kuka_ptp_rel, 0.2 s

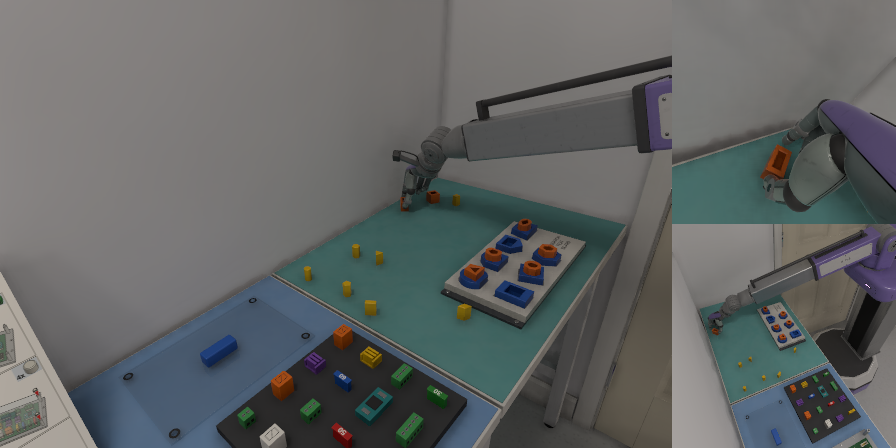R joints 10 71 291 -24 -36 61, 893 -168 768, 21 17 -96, 63 -78 0, 21, tips 15 23 122, 15 83 123, 6 36 87, -8 31 78, -18 32 70. Torso joints 706. Base. Camera 280 704 1272, 63 -62 -47, -72 -69 -6

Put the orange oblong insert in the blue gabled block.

GRIP(19.6)
SET_thumb({thumb_x 0.1, thumb_y 1.5, thumb_z 0.0})
